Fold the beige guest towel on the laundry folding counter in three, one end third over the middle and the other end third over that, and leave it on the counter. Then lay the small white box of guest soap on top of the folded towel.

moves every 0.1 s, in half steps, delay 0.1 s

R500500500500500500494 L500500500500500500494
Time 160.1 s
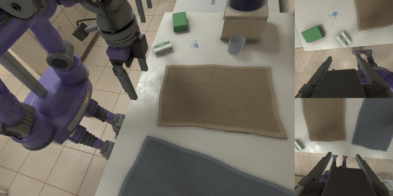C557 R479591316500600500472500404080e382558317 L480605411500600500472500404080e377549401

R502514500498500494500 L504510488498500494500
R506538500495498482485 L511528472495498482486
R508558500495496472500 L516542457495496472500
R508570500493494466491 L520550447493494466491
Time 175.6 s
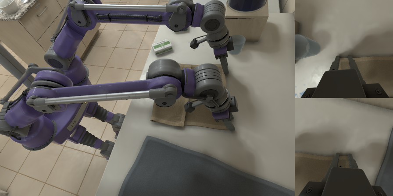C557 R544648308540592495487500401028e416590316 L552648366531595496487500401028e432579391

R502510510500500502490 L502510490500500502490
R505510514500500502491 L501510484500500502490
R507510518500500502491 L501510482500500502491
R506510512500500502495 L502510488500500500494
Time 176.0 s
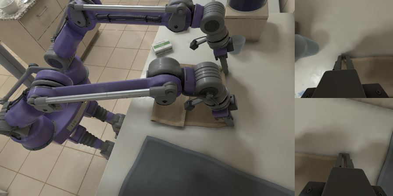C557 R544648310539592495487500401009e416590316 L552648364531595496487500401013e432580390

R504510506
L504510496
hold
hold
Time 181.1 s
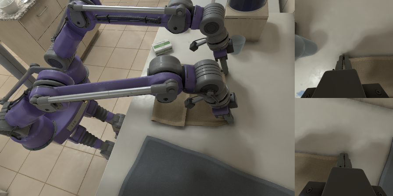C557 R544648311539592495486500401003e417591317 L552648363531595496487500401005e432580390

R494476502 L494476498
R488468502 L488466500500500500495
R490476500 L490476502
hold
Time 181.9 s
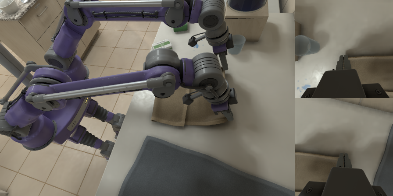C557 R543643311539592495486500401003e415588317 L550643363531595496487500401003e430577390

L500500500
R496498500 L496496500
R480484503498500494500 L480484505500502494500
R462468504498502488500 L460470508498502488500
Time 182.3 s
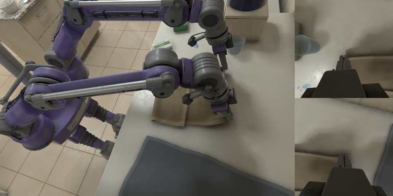C557 R542642311539592495486500401003e415588317 L549642363531595496487500401003e429577390

R444458506497502484500 L444458512497502484500
R440458506497502482500 L440458512497502480500
R444466506495502478500 L444466512497502474500
R446472506495502474500 L444472510497500470500
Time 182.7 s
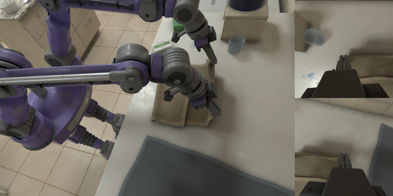C557 R531634312550586492485500401003e399569317 L538634366544590493485500401003e414563394

R442476506495500472500 L442474510497500468500
R436478507495500470500 L438478512495500468500
R432484509495500470500 L434484513495500468500
R428490509495500472500 L430490513495500468500
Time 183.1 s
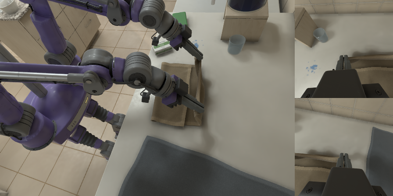C557 R516628314570571489485500401003e373554317 L523628368566574490485500401003e386551400

R424498511495500472500 L426498513497500468500
R424506511495500472500 L424506513497500470500
R430514509497500474500 L428514511497500472500
R436522509497500476500 L436522511495500474500
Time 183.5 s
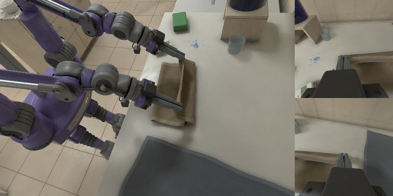C557 R500629316583554488485500401003e357550317 L507629371581557488485500401003e368549406

R442528508495500482500 L442528510497500480500
R446532508497500486500 L446532510497500484500
R456530506498502490500 L456530508500500488500
R468524503500502492515 L468524507500500492515
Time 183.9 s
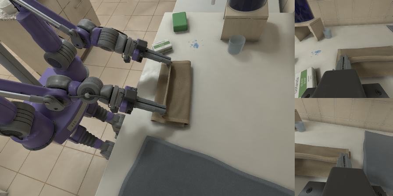C557 R489635318589544487485500401003e352549316 L496635373588545486485500401003e363549408

R484514497 L484514509
R492506488500500500533 L494506512500500500533
R491504484 L499504516
R491502486 L497502516
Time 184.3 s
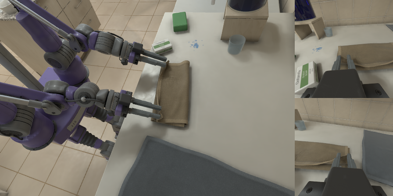C557 R486637317590542486485500401028e352549316 L494637375589544486485500401027e362549408

R496500492
L500500504
hold
hold
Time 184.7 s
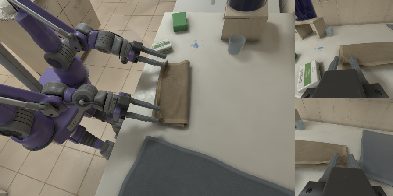C557 R485637315590542486485500401036e351549316 L493637376589544486485500401036e361549407

R482488493500500506500 L482486511500500506500
R463472483500500512504 L467472525501498514509
R453460470503500518500 L466462543501494522500
R458458456503500524506 L478460555501490528516
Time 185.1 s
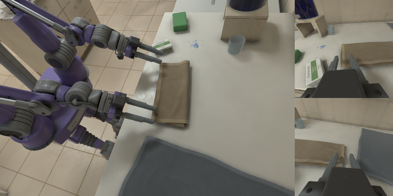C557 R480634313587548487485500401040e343549316 L489634380585550487486499401036e353550409

R470458445505500530500 L496468558499486532500
R478460439505500534503 L506480558497484534521
R477456429505500536500 L508492546497482534500
R475452423505500536503 L503498532497482534512
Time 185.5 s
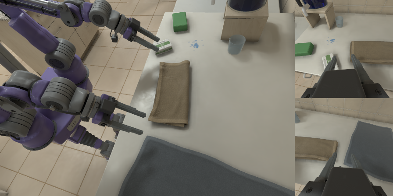C557 R474624301574567489485500401046e330550320 L488628392572569495497496400055e344552406

R477452427505500534500 L503502526497482534500
R479458435503500530500 L505506524497482534505
R486468449503500524500 L505508522499484534500
R491478462503502516500 L503508522499484536505
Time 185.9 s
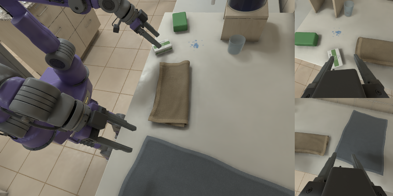C557 R469615286556583492485500401049e335549324 L489628398552585501511495401065e354550404

R493490480500502508500 L501510520497482536500
R498498494 L503514518497482534500
L503524522497486530500
L503532528499488524500
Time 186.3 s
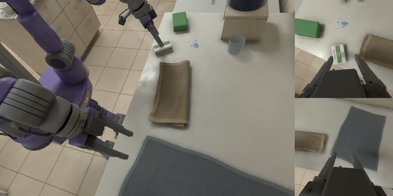C557 R467613282551586492485500401049e338549324 L489632403526597504525498403070e371549402

R500500500 L503540526499492516500
L501540518500494510500
L500526510500498506500
hold
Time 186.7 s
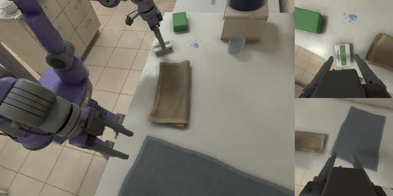C557 R468612282551586492485500401049e338549324 L489639407517598505530500405070e378549402

hold
hold
L498512500
L498526502
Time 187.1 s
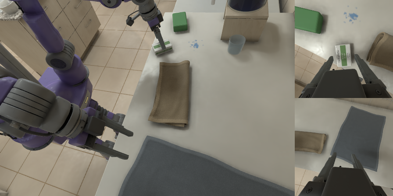C557 R467612282551586492485500401049e338549324 L489640407517598505529500404070e379550402

L498532502
L500530502
L500524500
L500514500
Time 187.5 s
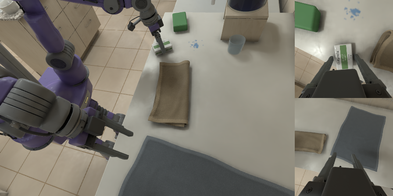C557 R467613282551586492485500401049e338549324 L489646407517598505529500404070e381550402

L500506500
hold
hold
L500500500500500500497
hold
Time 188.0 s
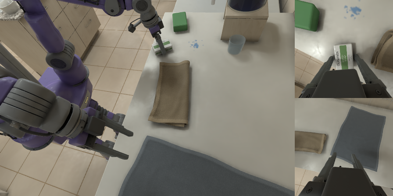C557 R467613282551586492485500401049e338549324 L489647407517598505529500404070e382550402

hold
L500500500500500500497
hold
L500500500500500500497
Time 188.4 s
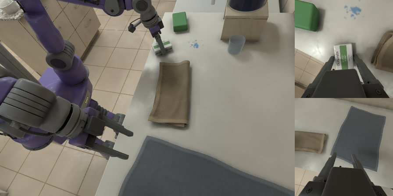C557 R467613282551586492485500401049e338549324 L489647407517598505529500404064e382550402

hold
L500500500500500500497
hold
L500500500500500500497
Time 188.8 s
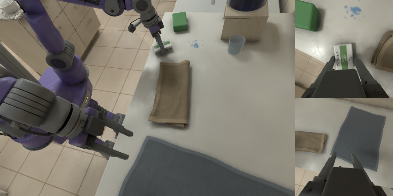C557 R467613282551586492485500401049e338549324 L489647407517598505529500404058e382550402

hold
L500500500500500500497
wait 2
L500498500
L500484500
L500468498
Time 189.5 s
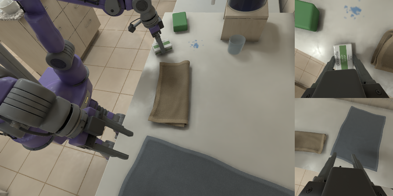C557 R468613282551586492485500401049e338549324 L489647407517598505529500404055e382550402

L500454490
L501448484
L502464488
hold
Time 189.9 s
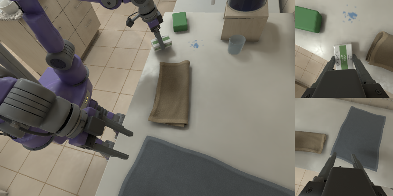C557 R467613282551586492485500401049e338549324 L489638405517598505529500404055e379550402

L500498500
hold
L502498496
L503492476500506500500
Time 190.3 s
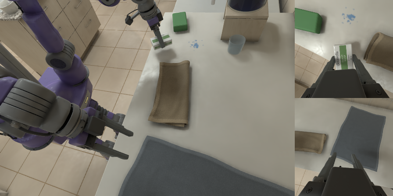C557 R468613282551586492485500401049e338549324 L489637405517598505529500404055e378550402

L506484452500510500500
L509478428500514500500
L511478416500516500500
L512484407500522500500
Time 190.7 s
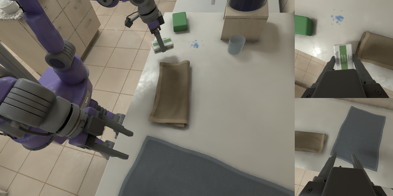C557 R467613282551586492485500401049e338549324 L491633391517598504520500402055e380550402

L512490403500528500500
L514494401500528500500
L514498399498526500500
L514500399498528500500
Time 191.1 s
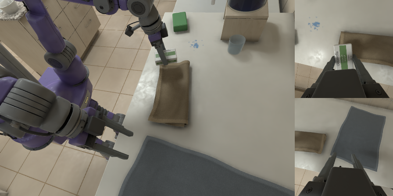C557 R467613282551586492485500401049e338549324 L494631372517599501503501400055e384550401

L512504401498528500500
L511516412500522500500
L509530426500516500500
L508542446498510498500
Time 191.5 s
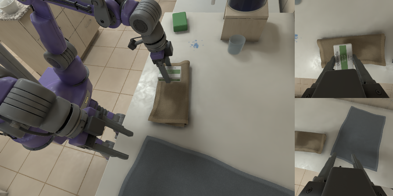C557 R467613282551586492485500401049e338549324 L497635350517599498484501401055e394553396

L505546464
L501538478
L501528486
L502514494
